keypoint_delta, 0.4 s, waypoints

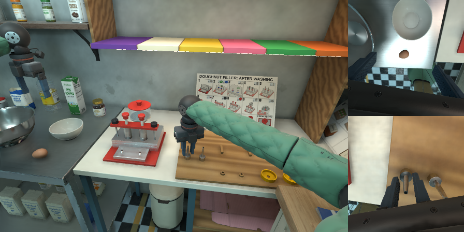R 62 501 594, 0 100 0, 96 0 29, 26. L -555 280 689, 0 100 0, 95 0 -32, 110. Base. Camera 551, 0 49 87, 100 -1 0

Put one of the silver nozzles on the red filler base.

R500502500525500508475500492 L500500500 B500500500
